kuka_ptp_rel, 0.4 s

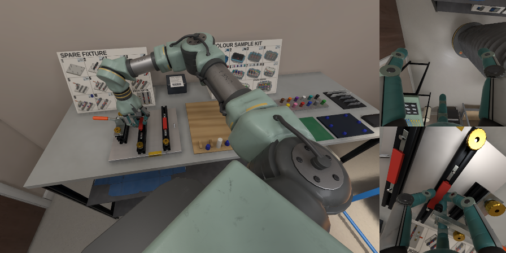R joints 97 28 -108 83 -111 97 146, 555 -177 77, -4 -6 -100, 53 84 -7, 12, tips 0 -25 147, 7 5 147, -8 4 146. L joints -2 128 24 125 -79 100 -80, 307 333 323, 0 0 -100, 0 -100 0, 142, tips 0 82 147, 71 -41 147, -71 -41 147. Torso joints 377. Base. Head -43 49. Camera 83 -52 549, 48 -45 -75, -68 -74 0

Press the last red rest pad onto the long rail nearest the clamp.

R: PTP_REL {A1 -0.90, A2 -0.23, A3 -0.01, A4 -0.50, A5 -0.32, A6 -0.67, A7 0.18}
R: GRIP(0.1)
